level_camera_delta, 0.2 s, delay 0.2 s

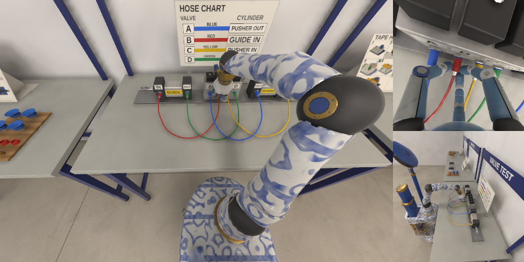R 125 439 573, 3 89 45, 98 5 -17, 13, tips 0 -22 146, 7 7 144, -8 7 143. Base. Head 0 53. Camera 505, 0 79 61, 100 0 0

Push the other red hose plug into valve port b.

R500492497500500500503t500497499i502501499m497501500
